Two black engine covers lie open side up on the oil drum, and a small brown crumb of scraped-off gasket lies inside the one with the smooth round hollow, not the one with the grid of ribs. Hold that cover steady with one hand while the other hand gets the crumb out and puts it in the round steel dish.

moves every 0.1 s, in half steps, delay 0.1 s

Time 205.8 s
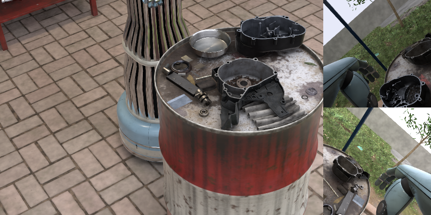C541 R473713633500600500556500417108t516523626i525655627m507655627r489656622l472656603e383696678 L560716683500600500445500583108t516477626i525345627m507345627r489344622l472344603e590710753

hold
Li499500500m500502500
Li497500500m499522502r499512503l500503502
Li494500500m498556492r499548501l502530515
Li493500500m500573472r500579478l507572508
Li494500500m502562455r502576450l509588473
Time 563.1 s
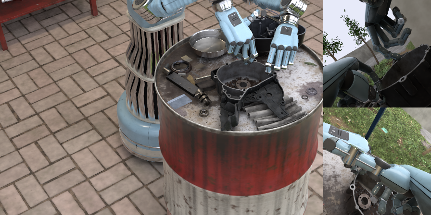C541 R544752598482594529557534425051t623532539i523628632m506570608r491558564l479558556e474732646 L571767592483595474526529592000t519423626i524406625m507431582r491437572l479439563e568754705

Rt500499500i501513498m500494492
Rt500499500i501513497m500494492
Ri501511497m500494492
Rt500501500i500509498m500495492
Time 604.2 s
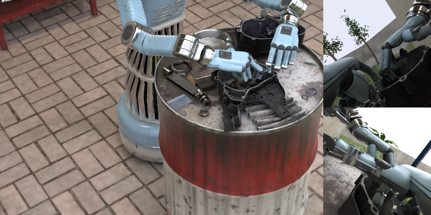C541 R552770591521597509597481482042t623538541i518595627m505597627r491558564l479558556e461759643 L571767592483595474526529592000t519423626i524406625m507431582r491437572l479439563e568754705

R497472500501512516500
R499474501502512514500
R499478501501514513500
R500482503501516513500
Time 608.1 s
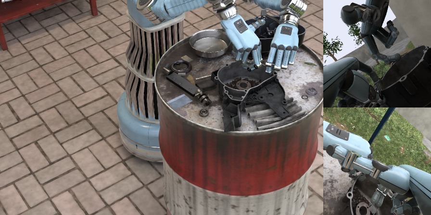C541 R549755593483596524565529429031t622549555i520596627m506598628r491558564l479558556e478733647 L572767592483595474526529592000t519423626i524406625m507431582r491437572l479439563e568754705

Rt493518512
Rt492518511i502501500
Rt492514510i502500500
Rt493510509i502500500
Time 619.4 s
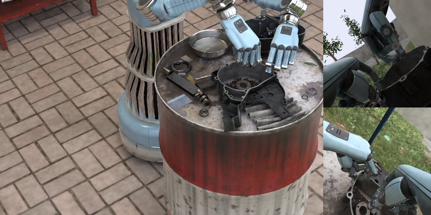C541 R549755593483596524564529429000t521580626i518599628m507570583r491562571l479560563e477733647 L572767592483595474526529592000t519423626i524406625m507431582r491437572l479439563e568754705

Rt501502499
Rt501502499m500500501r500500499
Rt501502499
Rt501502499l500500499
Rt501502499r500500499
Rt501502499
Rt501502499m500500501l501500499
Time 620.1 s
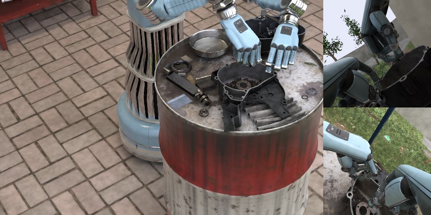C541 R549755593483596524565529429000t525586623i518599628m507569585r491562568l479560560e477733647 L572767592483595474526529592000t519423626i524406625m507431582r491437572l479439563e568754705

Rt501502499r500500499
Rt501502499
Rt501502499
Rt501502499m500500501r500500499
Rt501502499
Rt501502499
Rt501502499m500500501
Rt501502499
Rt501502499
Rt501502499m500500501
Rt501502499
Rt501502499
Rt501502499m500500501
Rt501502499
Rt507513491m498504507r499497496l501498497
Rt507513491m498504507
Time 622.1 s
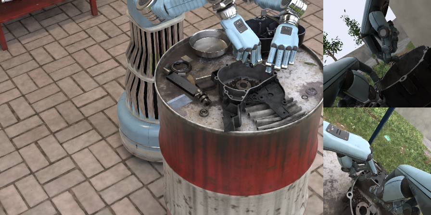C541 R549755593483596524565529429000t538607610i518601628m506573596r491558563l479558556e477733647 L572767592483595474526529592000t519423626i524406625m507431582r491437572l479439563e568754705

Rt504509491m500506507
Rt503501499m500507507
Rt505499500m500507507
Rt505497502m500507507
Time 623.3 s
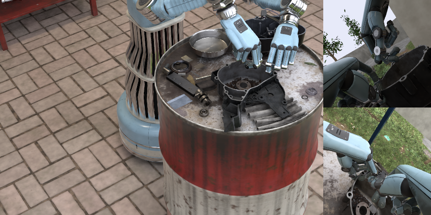C541 R549755593483596524565529429000t554613599i519601628m506589616r491558563l479558556e477733647 L572767592483595474526529592000t519423626i524406625m507431582r491437572l479439563e568754705

Rm501505504
Rt501500501m501505504
Rm501505504
Rm501504504
Rt501498502m501505504
Rm501505504
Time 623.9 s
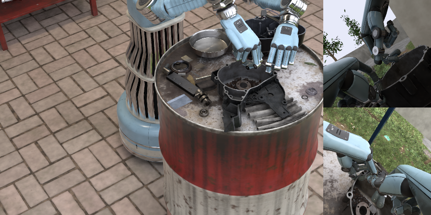C541 R549755593483596524565529429000t556612601i519601628m506592622r491558563l479558556e477733647 L572767592483595474526529592000t519423626i524406625m507431582r491437572l479439563e568754705

Rm501505504
Rm501505504
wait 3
Rm501502501
Rm500501501
Rm500501501
hold
hold
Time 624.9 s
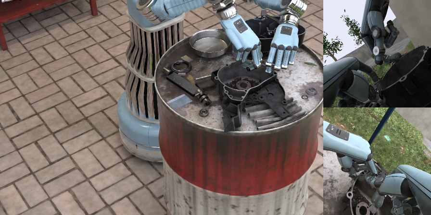C541 R549755593483596524565529429000t556611602i519599628m505597628r491558563l479558556e477733647 L571767592483595474526529592000t519423626i524406625m507431582r491437572l479439563e568754705

Ri500501500
hold
hold
Ri500501500
hold
hold
Ri500501500
hold
hold
Ri500501500
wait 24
Ri502500500m501500500
hold
hold
Rt511486506i503509501m499489495
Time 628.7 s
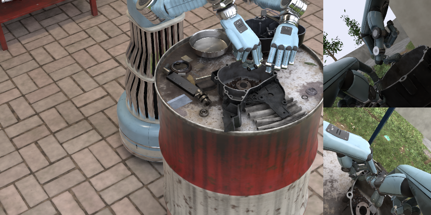C541 R549755593483596524565529429000t556611602i521598628m506598628r491558563l479558556e477733647 L572767592483595474526529592000t519423626i524406625m507431582r491437572l479439563e568754705

Rt510487505i501512502
Rt512483506i501512502m499489495
Rt512482504i500512502m500490494
Rt510486501i500512501m500490494
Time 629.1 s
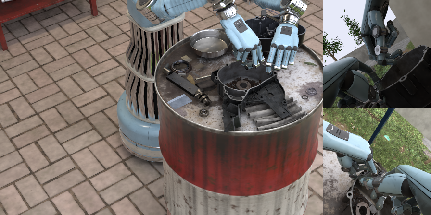C541 R549755593483596524565529429000t570593609i523612630m505585621r491558563l479558556e477733647 L572767592483595474526529592000t519423626i524406625m507431582r491437572l479439563e568754705

Rt510485500i500513500m500491493
Rt510485498i500513500m500491493
Rt510486497i501513499m500492493
Rt510487497i501513499m500492492
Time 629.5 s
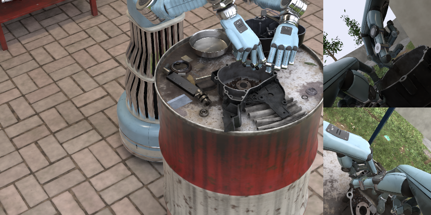C541 R549755593483596524565529429010t583574608i523629630m505573612r491558563l479558556e477733647 L571767592483595474526529592000t519423626i524406625m507431582r491437572l479439563e568754705

Rt509485495i501513498m500493492
Rt509485494i501513497m500493492
Rt509485493i501510498m500493492
Rt508488493i500507499m500494492
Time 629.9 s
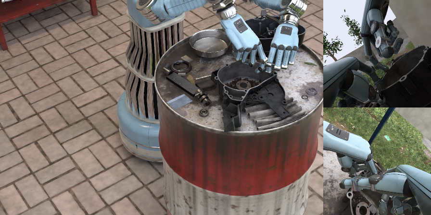C541 R549755593483596524565529429029t593559602i524643628m505565603r491558563l479558556e477733647 L572767592483595474526529592000t519423626i524406625m507431582r491437572l479439563e568754705

Rt507487492i500504500m500494492
Rt507486491i500504500m500496492
Rt506486490i500504500m500498493
Rt506487490i500504500m500499495
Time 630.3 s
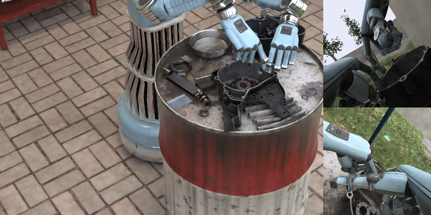C541 R549755593483596524565529429044t603543592i525649628m505558593r491558563l479558556e477733647 L572767592483595474526529592000t519423626i524406625m507431582r491437572l479439563e568754705

Rt505487489i500504500m500500495
Rt504487489i500504500m500501496
Rt503488488m500501496
Rt504494490m500502496
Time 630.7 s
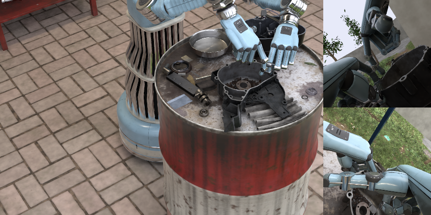C541 R549755593483596524565529429063t609527579i525655627m505558587r491558563l479558556e477733647 L572767592483595474526529592000t519423626i524406625m507431582r491437572l479439563e568754705

Rt504499491m500502496
Rt504501492m500502496
Rt504502492m500502496
Rt504503492m500502496
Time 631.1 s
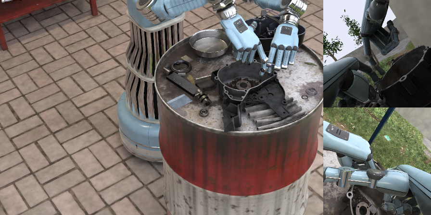C541 R549755593483596524565529429068t614524567i525656627m505561582r491558563l479558556e477733647 L572767592483595474526529592000t519423626i524406625m507431582r491437572l479439563e568754705

Rt504503492
Rt503503492
Rt503504492
Rt503503492
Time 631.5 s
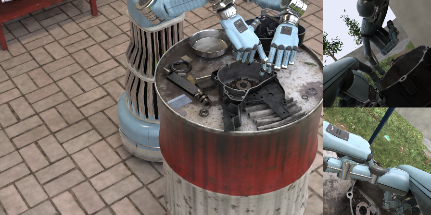C541 R549755593483596524565529429065t618528557i525656627m505562579r491558563l479558556e477733647 L572767592483595474526529592000t519423626i524406625m507431582r491437572l479439563e568754705

Rt502502491
Rt502501491
Rt502502491
Rt502501491
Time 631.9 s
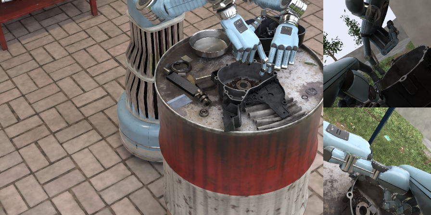C541 R549755593483596524565529429061t622531545i525656627m505562579r491558563l479558556e477733647 L572767592483595474526529592000t519423626i524406625m507431582r491437572l479439563e568754705

Rt501502494
hold
hold
Rt500499499
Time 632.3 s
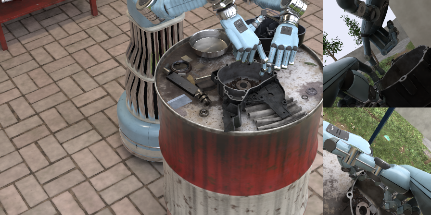C541 R549755593483596524565529429060t623533539i525656627m505562579r491558563l479558556e477733647 L572767592483595474526529592000t519423626i524406625m507431582r491437572l479439563e568754705

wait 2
R486512499503492500500t500501500
R472528499503484500500
R468544497503482500500e457532482
R472552499503482500500t500499500
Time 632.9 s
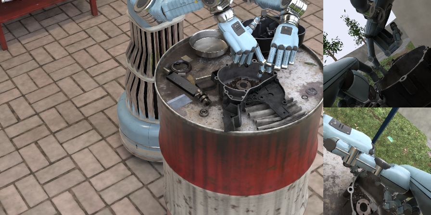C541 R545759592481595524570530435059t623533539i525656627m505562579r491558563l479558556e472738644 L571767592483595474526529592000t519423626i524406625m507431582r491437572l479439563e568754705

R483556502501484499500t500499500
R491554502503488497500
R496544504t500501500
R497532506
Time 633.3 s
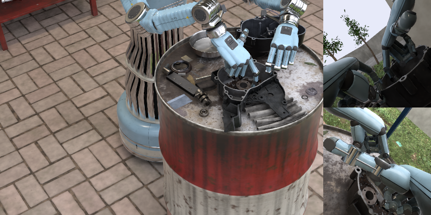C541 R542772593479595523576530443060t623533539i525656627m505562579r491558563l479558556e466746643 L572767592483595474526529592000t519423626i524406625m507431582r491437572l479439563e568754705

R498516504t500502501
hold
hold
Rt500499499
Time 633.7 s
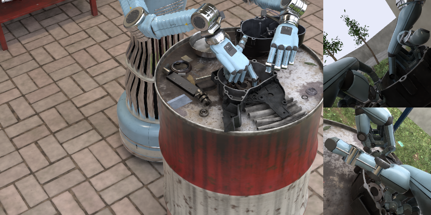C541 R542775593480595523576530443058t623534540i525656627m505562579r491558563l479558556e465747643 L572767592483595474526529592000t519423626i524406625m507431582r491437572l479439563e568754705

Rt500498499
hold
Rt500499500
R500500503t500501500
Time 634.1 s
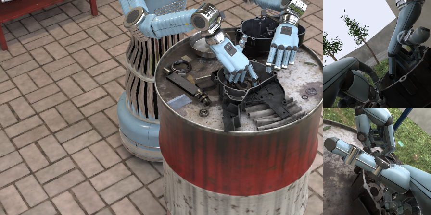C541 R542775593480595523576531443060t623533539i525656627m505562579r491558563l479558556e465747643 L571767592483595474526529592000t519423626i524406625m507431582r491437572l479439563e568754705

R500502503
R500504503
R499504501500498500500t500499500
R499502501500494500500
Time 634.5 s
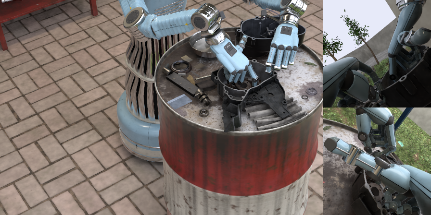C541 R542775593479595523576530443059t623534539i525656627m505562579r491558563l479558556e465748642 L571767592483595474526529592000t519423626i524406625m507431582r491437572l479439563e568754705

R499500499500488497500t500499500
R499498499500484497500t500501500
R499500499501484499500
R500500500501484499500t500502501
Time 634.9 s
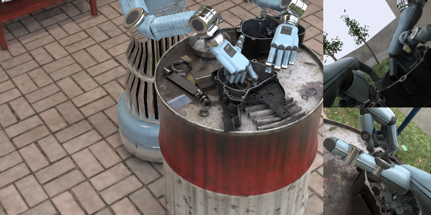C541 R541775593479595522582530451059t623534539i525656627m505562579r491558563l479558556e466748643 L571767592483595474526529592000t519423626i524406625m507431582r491437572l479439563e568754705

R500500500500484497500t500501501
R499498499500484497500t500501501
R499498499501486499500t500502501
R500498500501492499500t500502500
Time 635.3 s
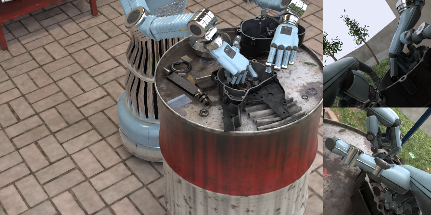C541 R541776592477595520588529463056t623537541i525656627m505562579r491558563l479558556e467747643 L571767592483595474526529592000t519423626i524406625m507431582r491437572l479439563e568754705

hold
hold
R497498497497498497500
R496498496496496493500
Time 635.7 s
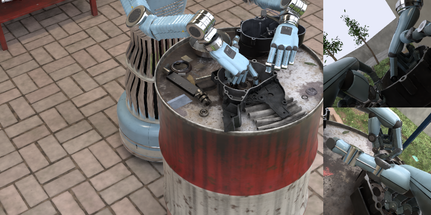C541 R541775592478596519589528464054t623538540i525656627m505562579r491558563l479558556e467747643 L572767592483595474526529592000t519423626i524406625m507431582r491437572l479439563e568754705

R494498497496492490500
R497498500496486487500
R496502501498480486500
R496506501499480487500
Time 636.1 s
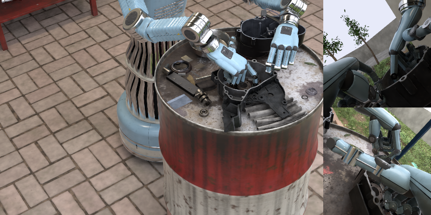C541 R541775591484598515594519471054t623538540i525656627m505562579r491558563l479558556e464750642 L571767592483595474526529592000t519423626i524406625m507431582r491437572l479439563e568754705

R496506501499488493500
R499506501500496497500
R500502503
hold
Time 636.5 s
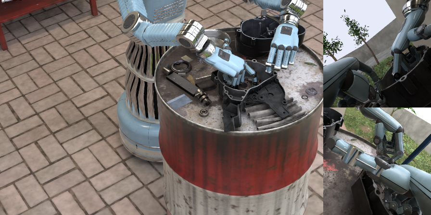C541 R540777592488598514597515478054t623538540i525656627m505562579r491558563l479558556e463751642 L571767592483595474526529592000t519423626i524406625m507431582r491437572l479439563e568754705

hold
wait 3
R500500503
R500502503
R501502501500500503500
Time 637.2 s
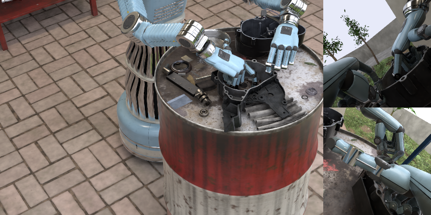C541 R540777592488598514596515478054t623538540i525656627m505562579r491558563l479558556e463752642 L571767592483595474526529592000t519423626i524406625m507431582r491437572l479439563e568754705

R503500500501500504500
R506496500503500506500
R506494500502498509500
R506496500501498510500
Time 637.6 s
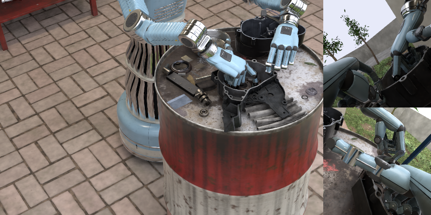C541 R541777592484597515596519479054t623538540i525656627m505562579r491558563l479558556e467748643 L571767592483595474526529592000t519423626i524406625m507431582r491437572l479439563e568754705

R504496499500500508500
R503494500501500504500
R501492501
R501492501499502501500
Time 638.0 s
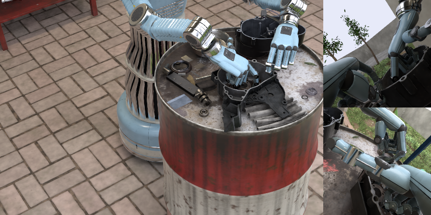C541 R542776592480597516595523480054t623538540i525655628m505562579r491558563l479558556e470745644 L572767592483595474526529592000t519423626i524406625m507431582r491437572l479439563e568754705

R500488500499506501500
R501472501500512503500
R500458503501520507500
R503456506500526508500
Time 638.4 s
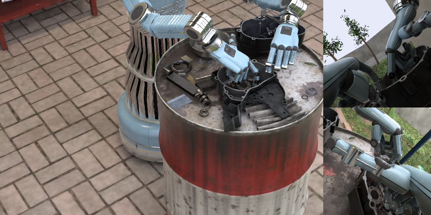C541 R542770592479596518592526471054t623538540i525655628m505562579r491558563l479558556e470742644 L571767592483595474526529592000t519423626i524406625m507431582r491437572l479439563e568754705

R504464507498530507500
R505466506498530507500
R505466506500530508500
R508464509500530506500
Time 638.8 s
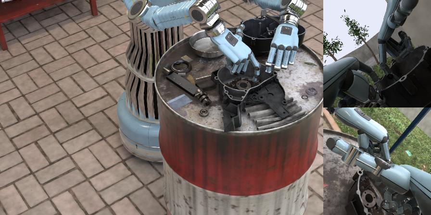C541 R543762593478595523579531448054t623538540i525655628m505562579r491558563l479558556e471738644 L572767592483595474526529592000t519423626i524406625m507431582r491437572l479439563e568754705

R511464509500530506500
R514464509500530506500
R514466509500528506500
R511470506498522504500
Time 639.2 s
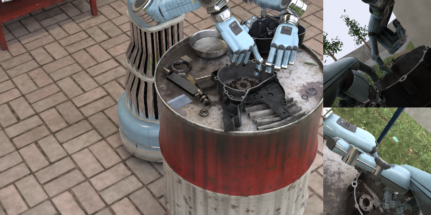C541 R546754595480594528565534432054t623538540i525655628m505562579r491558563l479558556e475733646 L571767592483595474526529592000t519423626i524406625m507431582r491437572l479439563e568754705

R508478506498516504500
R504488504500510503500
hold
hold
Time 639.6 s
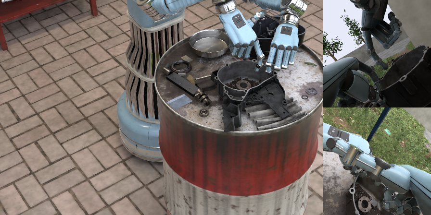C541 R547752596480594529560535428054t623538540i525655628m505562579r491558563l479558556e478730648 L571767592483595474526529592000t519423626i524406625m507431582r491437572l479439563e568754705

hold
R501498501t496495517i492500500m501506503r500503507l500503506
Rt480488547
Rt454484567m501506502l500502505
Rt426488565m501502501
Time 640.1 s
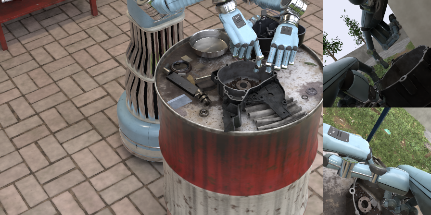C541 R547752596480594529560535428069t605527585i517655627m506568581r491561570l479561562e478730648 L572767592483595474526529592000t519423626i524406625m507431582r491437572l479439563e568754705

Rt411496542i499500500r500501501l501500501
hold
Rr500502501
Rt509499499m498501505r499498494l501499495
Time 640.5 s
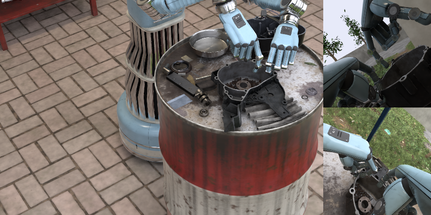C541 R547752596480594529560535428073t518523627i516656627m507569582r491562571l479561563e478730648 L571767592483595474526529592000t519423626i524406625m507431582r491437572l479439563e568754705

Rt509499500m498503507r499498494
Rt509499499m498504507l501498496
Rt509500499m500504507r500498496l501498498
Rm500505507
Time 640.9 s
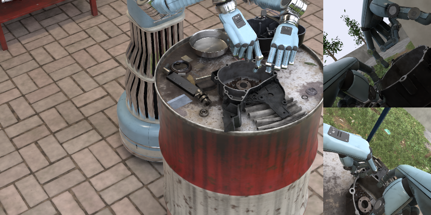C541 R547752596480594529560535428076t530522626i516656627m505572590r491559565l479559558e478730648 L571767592483595474526529592000t519423626i524406625m507431582r491437572l479439563e568754705

Rt509500499m500505507
Rt509499498m500505507
Rt509499498m500506507
Rt509499498m500506507l501500500
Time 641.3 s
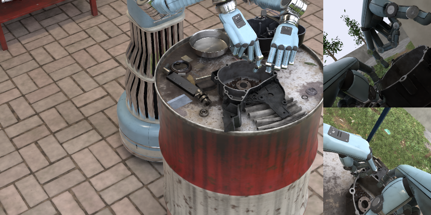C541 R547752596480594529560535428080t545521624i516656627m505580600r491558563l479558556e478730648 L571767592483595474526529592000t519423626i524406625m507431582r491437572l479439563e568754705

Rt509500498m500507506
Rt509500497m500507506
Rt509500497m501508506
Rt508500496m501508506
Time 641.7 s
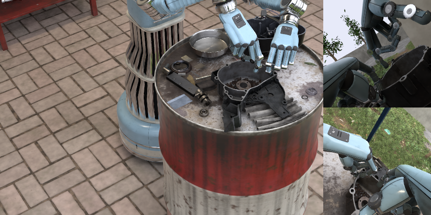C541 R547752596480594529560535428084t555521621i516656627m505587607r491558563l479558556e478730648 L571767592483595474526529592000t519423626i524406625m507431582r491437572l479439563e568754705

Rt509500496m500508506
Rt508500496m500509505
Rt508499496m500509505
Rt508499496m500509505
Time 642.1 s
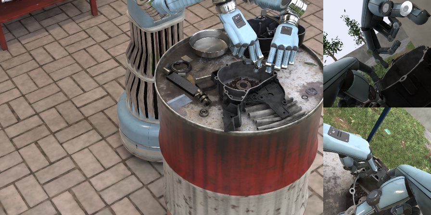C541 R547752596480594529560535428087t565523617i517657627m506597614r491558563l479558556e478730648 L571767592483595474526529592000t519423626i524406625m507431582r491437572l479439563e568754705

Rt508498496m500510504
Rt508499495m500510504
Rt508500495m500510504
Rt508501495m501511503
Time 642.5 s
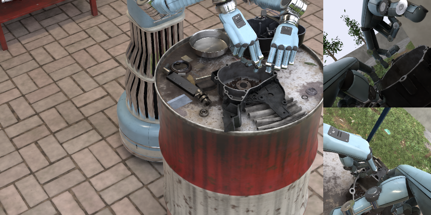C541 R547752596480594529560535428093t575522611i517656627m505608619r491558563l479558556e478730648 L571767592483595474526529592000t519423626i524406625m507431582r491437572l479439563e568754705

Rt507500495m501511503
Rt507500495m501511502
Rt507500494m500511502
Rt507500494m500512501
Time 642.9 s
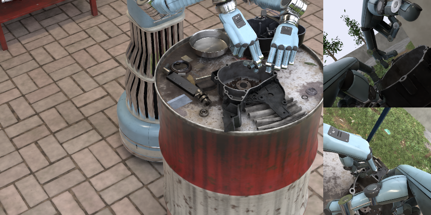C541 R547752596480594529560535428099t584523605i517656627m506621623r491558563l479558556e478730648 L571767592483595474526529592000t519423626i524406625m507431582r491437572l479439563e568754705

Rt507500494m501512501
Rt507500494m501512500
Rt507500493m501512500
Rt507501493m501511500
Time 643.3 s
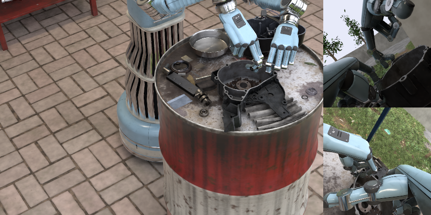C541 R547752596480594529560535428105t593524598i517657627m505635624r491558563l479558556e478730648 L571767592483595474526529592000t519423626i524406625m507431582r491437572l479439563e568754705

Rt506501493m501509500
Rt506501493m501507501
Rt506501493m501506501
Rt506500493m501505501
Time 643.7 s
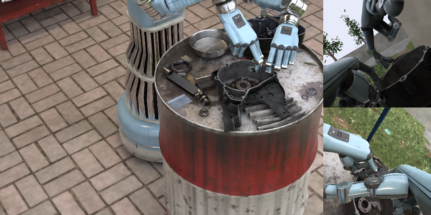C541 R547752596480594529560535428108t601526589i517656627m505645625r491558563l479558556e478730648 L571767592483595474526529592000t519423626i524406625m507431582r491437572l479439563e568754705

Rt506501493m501505501
Rt505502493m501505501
Rt505502492m501505501
Rt505502492m501505501
